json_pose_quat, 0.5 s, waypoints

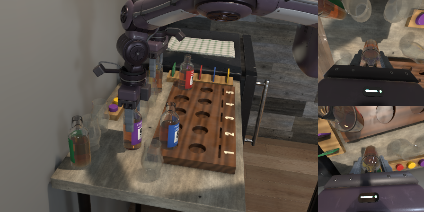R 557 -182 945, 0 0 -100, 17 99 0, 51. L 549 162 940, 0 0 -100, 0 -100 0, 50. Base. Camera 351 894 1414, 15 -86 -49, -98 -19 4
{"right": {"position": [0.557, -0.182, 0.945], "rotation": [0.001, -0.084, -0.996, 0.000], "gripper": 0.051}, "left": {"position": [0.549, 0.162, 0.940], "rotation": [0.001, 1.000, -0.002, 0.000], "gripper": 0.050}, "base": [0.000, 0.000, 0.000]}

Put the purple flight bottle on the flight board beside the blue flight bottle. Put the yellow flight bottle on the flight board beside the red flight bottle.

{"right": {"position": [0.557, -0.182, 0.974], "rotation": [0.002, -0.160, -0.987, 0.000], "gripper": 0.041}, "left": {"position": [0.550, 0.162, 0.955], "rotation": [0.002, 1.000, -0.002, 0.002], "gripper": 0.041}}
